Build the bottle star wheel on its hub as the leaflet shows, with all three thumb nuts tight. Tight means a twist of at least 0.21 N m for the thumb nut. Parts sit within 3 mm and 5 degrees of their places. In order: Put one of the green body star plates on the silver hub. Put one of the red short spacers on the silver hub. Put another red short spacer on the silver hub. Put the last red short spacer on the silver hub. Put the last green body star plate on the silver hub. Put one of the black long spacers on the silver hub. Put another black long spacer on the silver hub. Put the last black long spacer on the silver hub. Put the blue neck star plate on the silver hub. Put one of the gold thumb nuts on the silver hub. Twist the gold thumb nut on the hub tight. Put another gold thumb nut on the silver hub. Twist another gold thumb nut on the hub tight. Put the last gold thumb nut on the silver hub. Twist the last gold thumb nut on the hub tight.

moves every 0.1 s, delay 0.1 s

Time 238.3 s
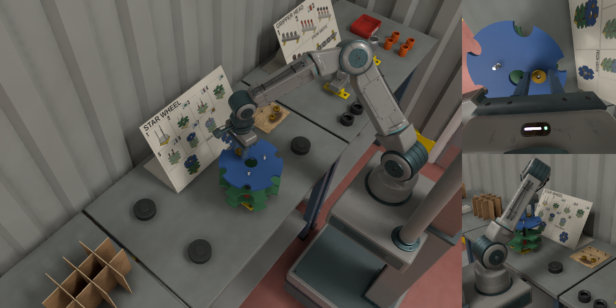C553 R511779464500600499426500567037e592696490

R500500499500441500500e496516519
R500501500501441500500
R500501501500442500500
R500500500500442500500e496519517
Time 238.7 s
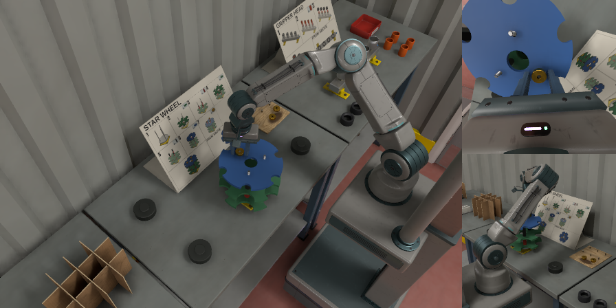C553 R511779464500600499401500489037e590703497

R500499499500442500500
R500500500500446500500
R500500500500465500500
hold
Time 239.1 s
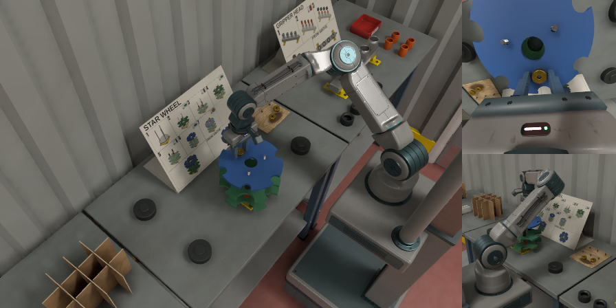C553 R511779464500600500431500427037e589709503

R500500500500498500500
hold
R500500500500504500463
R500500500500523500500e502495496
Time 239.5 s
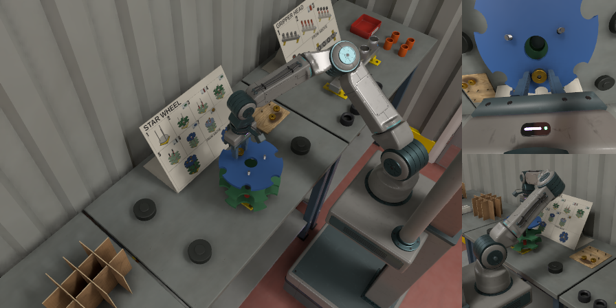C553 R511779464500600499432500427028e588709502

R501500500500545500500
R501500500500556500500
R501500500500558500500e504482485
R501500500500558500500
